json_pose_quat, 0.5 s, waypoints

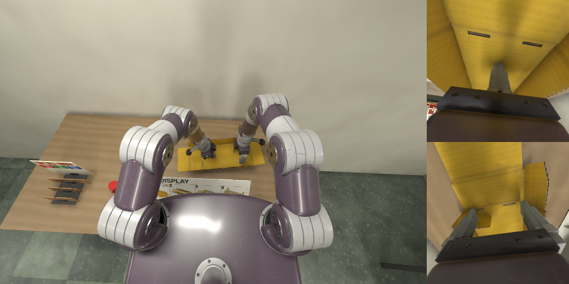R 452 -133 45, 0 0 -100, -99 -12 0, 94. L 444 14 19, 4 -34 -94, 99 11 1, 0. Base. Camera 7 2 915, 51 1 -86, 3 -100 0
{"right": {"position": [0.452, -0.133, 0.045], "rotation": [0.001, -0.748, 0.664, -0.002], "gripper": 0.094}, "left": {"position": [0.444, 0.014, 0.019], "rotation": [0.132, 0.659, 0.732, -0.114], "gripper": 0.000}, "base": [0.000, 0.000, 0.000]}

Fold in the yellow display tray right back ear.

{"right": {"position": [0.453, -0.126, 0.044], "rotation": [0.000, -0.749, 0.662, 0.001]}, "left": {"position": [0.442, 0.013, 0.008], "rotation": [0.130, 0.658, 0.732, -0.116]}}
